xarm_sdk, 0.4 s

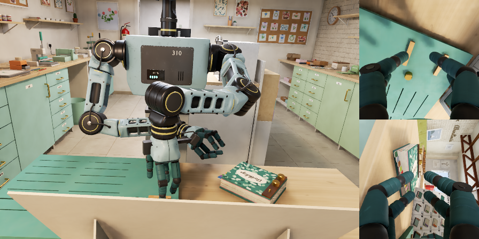R 303 187 69, 68 73 -12, 7 10 99, 14, tips 19 -15 131, 19 15 131, -19 15 131, -19 -15 131. L 540 15 84, 0 0 -100, 93 36 0, 30, tips 19 23 131, 19 -24 131, -19 -56 131, -19 56 131. Base. Camera 1062 40 441, -94 2 -33, 0 100 4
right.set_servo_cartesian([302.9, 187.4, 69.0, 97.1, 0.8, 137.1])
right.set_gripper_position(107)
right.move_thumb(18.6, -15.1, 130.8)
right.move_index(18.6, 15.1, 130.6)
right.move_middle(-18.6, 15.2, 130.8)
right.move_ring(-18.6, -14.6, 131.0)
left.set_servo_cartesian([540.2, 15.1, 84.0, -179.9, -0.1, 110.8])
left.set_gripper_position(230)
left.move_thumb(18.5, 22.9, 131.0)
left.move_index(18.6, -23.5, 131.3)
left.move_middle(-18.6, -56.0, 130.7)
left.move_ring(-18.6, 56.1, 131.0)
base.move(0.0, 0.0, 0.0)

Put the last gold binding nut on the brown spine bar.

right.set_servo_cartesian([302.6, 186.7, 69.6, 97.1, 0.8, 137.1])
right.set_gripper_position(106)
right.move_thumb(18.6, -14.6, 131.3)
right.move_index(18.6, 14.7, 130.6)
right.move_middle(-18.6, 14.4, 130.8)
right.move_ring(-18.6, -14.7, 131.0)
left.set_servo_cartesian([543.5, -56.1, 59.1, -180.2, 0.0, 109.0])
left.set_gripper_position(231)
left.move_index(18.6, -23.6, 131.3)
left.move_middle(-18.6, -56.5, 130.6)
left.move_ring(-18.6, 56.3, 130.9)
base.move(0.1, 0.1, 0.0)
